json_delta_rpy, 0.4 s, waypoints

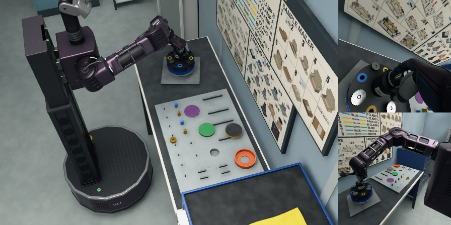R 514 71 149, 0 0 -100, 84 -54 0, 33, tips 0 16 102, 19 64 105, 5 60 104, -8 35 48, -18 34 43. Base. Camera 131 -1399 1577, 12 61 -78, 96 -28 -7

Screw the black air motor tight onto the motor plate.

{"arm": {"position": {"x": 1.7, "y": 8.3, "z": 2.1}, "rotation": {"roll": 0.3, "pitch": -0.2, "yaw": -24.5}, "grip": 0.14, "thumb": {"thumb_x": 12.9, "thumb_y": 25.6, "thumb_z": -5.2}, "index": {"index_x": -0.2, "index_y": -16.3, "index_z": -2.7}, "middle": {"middle_x": 0.1, "middle_y": -11.9, "middle_z": -2.5}, "ring": {"ring_x": 0.0, "ring_y": 0.5, "ring_z": -0.3}, "little": {"little_x": 0.0, "little_y": 0.9, "little_z": 0.1}}, "base": {"forward": 0.0, "left": 0.2, "turn_left": 0.1}}
